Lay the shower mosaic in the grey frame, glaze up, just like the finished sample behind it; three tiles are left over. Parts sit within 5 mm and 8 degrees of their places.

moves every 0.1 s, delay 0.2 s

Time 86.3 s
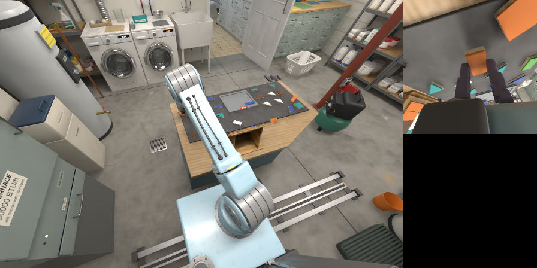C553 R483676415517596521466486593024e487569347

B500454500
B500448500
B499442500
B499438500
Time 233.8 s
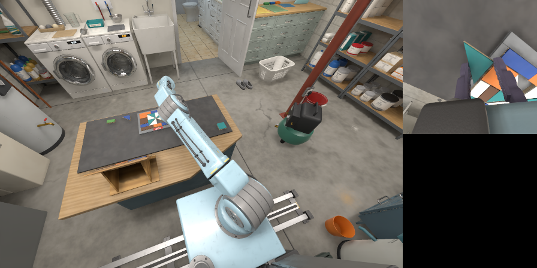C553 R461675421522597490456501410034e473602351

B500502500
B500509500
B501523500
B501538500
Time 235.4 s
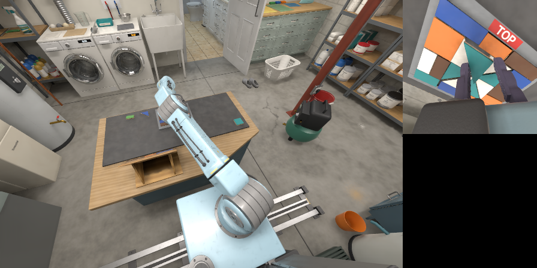C553 R461675421521597490456501410034e473601351

R500512500
R500513500499500500500
R499509500
R499506500
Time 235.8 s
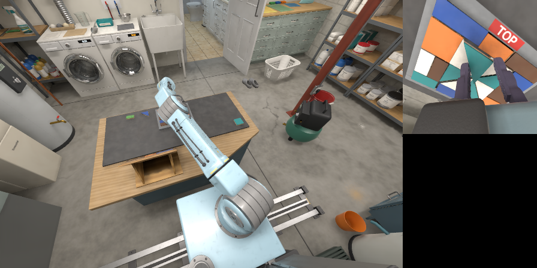C553 R461679421522597490456500410034e473604352

hold
R500501500
hold
hold
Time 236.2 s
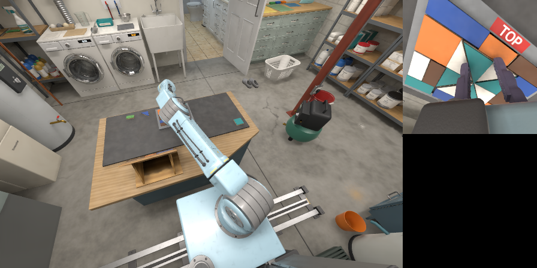C553 R461681421521597489456500410034e473606352

hold
hold
R501500500
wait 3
R500500500500500500526
hold
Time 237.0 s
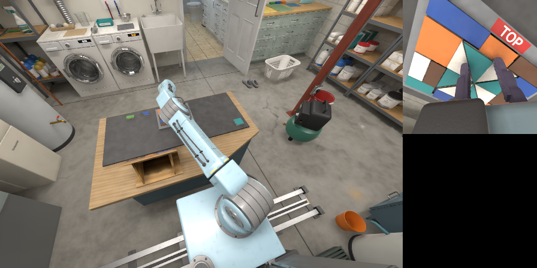C553 R461681421521597489456500410034e474606352

hold
hold
hold
hold
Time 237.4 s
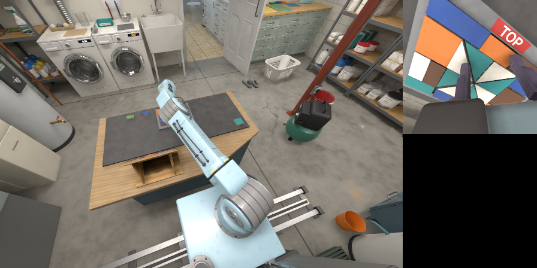C553 R461681421521597489456500410060e474606352

hold
R501499502
R501495503
R499489503
R493484502501500501500
R488483501502500503500
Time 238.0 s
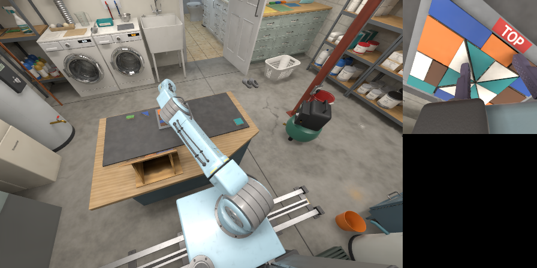C553 R461680422521597489456500410060e474605353

R483480501503500506500
R476473502504500508500
R473469502504500509500
R473470502504500509500
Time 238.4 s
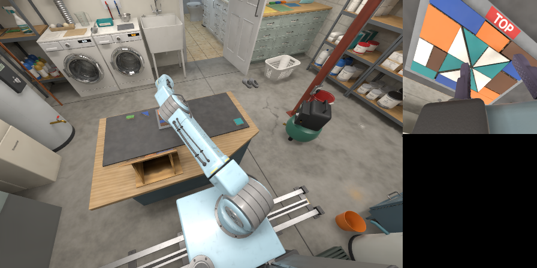C553 R455671422515599493456500410060e474599351

R477474502504500508500
R481479502503500506500
R488488501502500504500
hold
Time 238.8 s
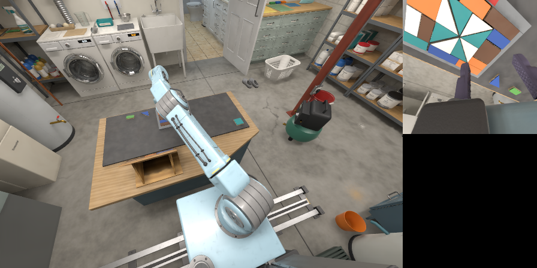C553 R444658423503600499456500410060e473594349

R499499500
R500500500
hold
hold
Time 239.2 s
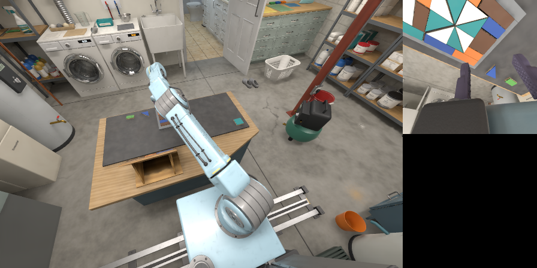C553 R442656423500600500456500410060e473593349

hold
hold
hold
hold
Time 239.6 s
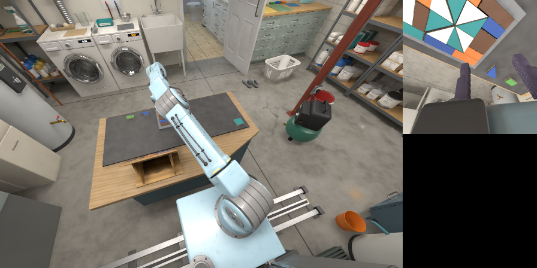C553 R442656423500600500456500410060e473593349

hold
hold
hold
hold
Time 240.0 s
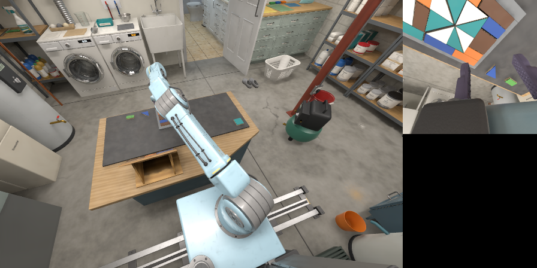C553 R442656423500600500456500410060e473593349

done
